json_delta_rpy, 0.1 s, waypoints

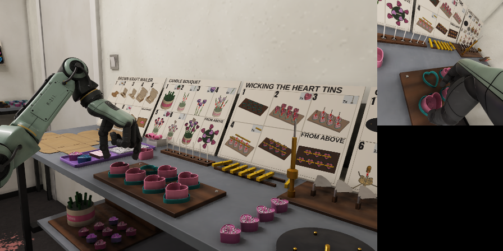R 468 55 75, 0 0 -100, 63 -78 0, 43, tips 19 14 149, 19 98 150, 8 53 90, -13 49 79. Base. Camera -26 -736 329, 68 71 -19, 72 -70 0

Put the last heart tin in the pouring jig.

{"arm": {"position": {"x": 25.7, "y": 16.8, "z": 3.0}, "rotation": {"roll": -0.2, "pitch": 0.2, "yaw": 4.8}, "grip": 0.38, "thumb": {"thumb_x": 0.0, "thumb_y": 0.1, "thumb_z": 0.0}, "index": {"index_x": 0.0, "index_y": -0.7, "index_z": 0.0}, "middle": {"middle_x": 0.0, "middle_y": 0.0, "middle_z": 0.1}, "ring": {"ring_x": 0.0, "ring_y": 0.2, "ring_z": 0.4}}, "base": {"forward": -0.5, "left": 0.0, "turn_left": 0.0}}
